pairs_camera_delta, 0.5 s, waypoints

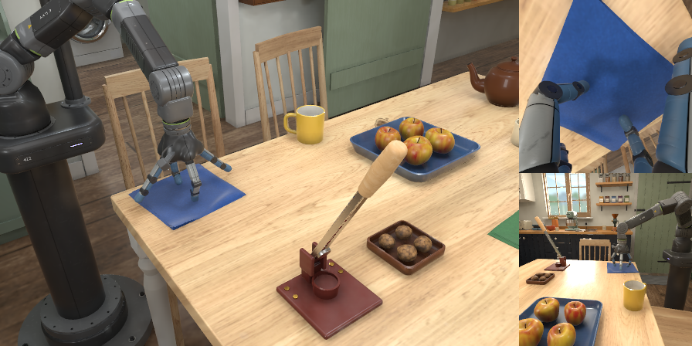R -172 34 1090, 4 86 52, -54 -42 73, 70, tips 0 -43 147, 114 0 129, 0 43 147, -113 0 131. Camera 603, -4 -86 -51

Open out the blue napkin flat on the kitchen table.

position x=-36 y=+15 z=-13 rotation rx=+0.3 ry=+5.3 rz=+3.5 thumb thumb_x=+0 thumb_y=-1 thumb_z=+0 index index_x=+0 index_y=+0 index_z=+0 middle middle_x=+0 middle_y=+0 middle_z=+0 ring ring_x=-2 ring_y=+0 ring_z=-2
